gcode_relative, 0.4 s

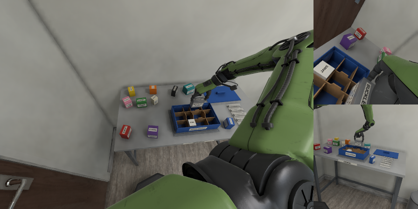R 421 -462 155, 2 1 -100, 35 94 1, 47, tips 14 5 124, 15 89 125, 6 44 67, -10 41 59. Base. Head -25 52. Camera 118 -33 690, 56 -26 -79, -42 -91 0

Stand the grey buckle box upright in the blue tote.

G91 G1 X-3.1 Y-7.4 Z0.1 A0.0 B0.1 C0.7 S32.0
